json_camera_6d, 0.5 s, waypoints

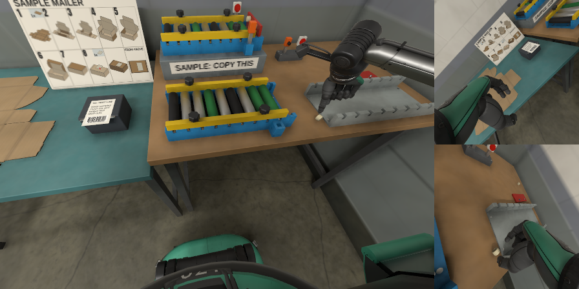R 344 -127 497, 9 67 74, 70 -57 43, 22, tips 15 21 124, 15 73 125, 7 44 75, -10 40 66, -21 39 60. L -590 73 139, -3 57 82, -2 82 -57, 46, tips 15 -16 124, 24 -78 126, 7 -77 125, -10 -40 66, -22 -39 59. Base. Head -10 45. Camera 1237, 3 -57 -82
{"right": {"position": [0.344, -0.127, 0.497], "rotation": [-0.709, -0.480, 0.517, 0.699, -0.572, 0.429], "gripper": 0.022, "thumb": [0.015, 0.021, 0.124], "index": [0.015, 0.073, 0.125], "middle": [0.007, 0.044, 0.075], "ring": [-0.010, 0.040, 0.066], "little": [-0.021, 0.039, 0.060]}, "left": {"position": [-0.590, 0.073, 0.139], "rotation": [0.999, 0.036, 0.011, -0.023, 0.824, -0.566], "gripper": 0.046, "thumb": [0.015, -0.016, 0.124], "index": [0.024, -0.078, 0.126], "middle": [0.007, -0.077, 0.125], "ring": [-0.010, -0.040, 0.066], "little": [-0.022, -0.039, 0.059]}, "base": [0.000, 0.000, 0.000], "head": [-0.174, 0.784]}

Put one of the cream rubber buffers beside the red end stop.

{"right": {"position": [0.346, -0.121, 0.506], "rotation": [-0.702, -0.481, 0.526, 0.706, -0.570, 0.421], "gripper": 0.021, "thumb": [0.015, 0.023, 0.124], "index": [0.015, 0.071, 0.125], "middle": [0.006, 0.044, 0.075], "ring": [-0.010, 0.040, 0.066], "little": [-0.021, 0.039, 0.059]}, "left": {"position": [-0.590, 0.073, 0.139], "rotation": [0.999, 0.036, 0.011, -0.024, 0.824, -0.566], "gripper": 0.046, "thumb": [0.015, -0.017, 0.124], "index": [0.024, -0.078, 0.126], "middle": [0.007, -0.077, 0.125], "ring": [-0.010, -0.040, 0.066], "little": [-0.021, -0.039, 0.059]}, "base": [0.000, 0.000, 0.000], "head": [-0.177, 0.784]}
